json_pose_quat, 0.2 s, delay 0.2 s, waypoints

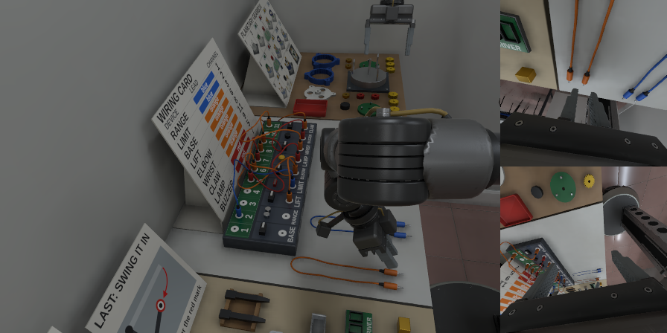R 380 -392 244, 0 42 -91, -100 0 0, 100. L 361 195 57, -51 2 -86, -3 -100 0, 22. Base. Camera 469 762 739, 23 -75 -63, -97 -23 -8
{"right": {"position": [0.380, -0.392, 0.244], "rotation": [0.153, -0.691, 0.689, 0.153], "gripper": 0.100}, "left": {"position": [0.361, 0.195, 0.057], "rotation": [0.005, -0.965, 0.013, 0.263], "gripper": 0.022}, "base": [0.000, 0.000, 0.000]}

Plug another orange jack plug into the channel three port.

{"right": {"position": [0.381, -0.392, 0.244], "rotation": [0.151, -0.692, 0.689, 0.153]}, "left": {"position": [0.366, 0.197, 0.032], "rotation": [0.008, -0.935, 0.018, 0.353]}, "base": [0.000, 0.000, -0.001]}
